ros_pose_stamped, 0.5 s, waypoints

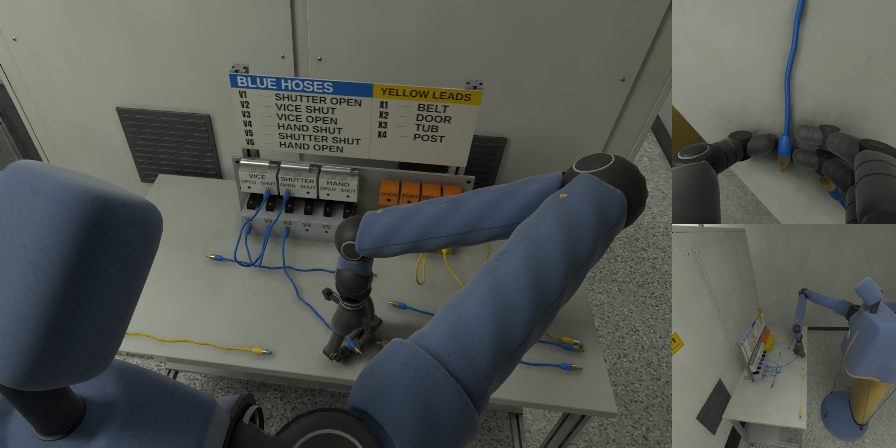R 554 -215 2, -1 0 -100, 79 -61 0, 22, tips 0 -23 158, 15 21 159, -15 21 160. Base. Camera -105 -270 1073, 70 10 -71, 14 -99 0
pose: {position: {x: 0.5536, y: -0.2155, z: 0.0018}, orientation: {x: -0.897, y: -0.443, z: 0.004, w: 0.000}}
gripper: {position: 0.0220}
thumb: {thumb_x: 0.0000, thumb_y: -0.0231, thumb_z: 0.1583}
index: {index_x: 0.0152, index_y: 0.0214, index_z: 0.1595}
middle: {middle_x: -0.0152, middle_y: 0.0214, middle_z: 0.1596}
base: {forward: 0.0000, left: 0.0000, turn_left: 0.000}

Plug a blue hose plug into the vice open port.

pose: {position: {x: 0.5537, y: -0.2157, z: 0.0005}, orientation: {x: -0.897, y: -0.441, z: 0.003, w: -0.001}}
gripper: {position: 0.0104}
thumb: {thumb_x: 0.0000, thumb_y: -0.0165, thumb_z: 0.1586}
index: {index_x: 0.0152, index_y: 0.0145, index_z: 0.1598}
middle: {middle_x: -0.0152, middle_y: 0.0141, middle_z: 0.1600}
